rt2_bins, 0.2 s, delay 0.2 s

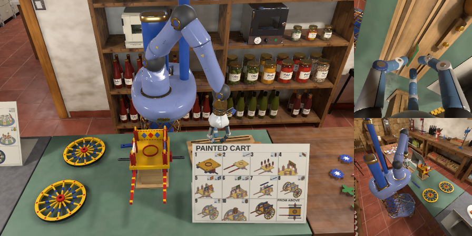R 320 286 92, 0 0 -100, 100 10 0, 25, tips 0 -21 146, 18 10 147, -18 10 147. Base. Camera 1283 94 937, -80 1 -60, 2 100 -2

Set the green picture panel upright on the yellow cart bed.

0 128 128 119 128 128 129 209 128 128 128 128 128 128 128 128 128 128 128 128
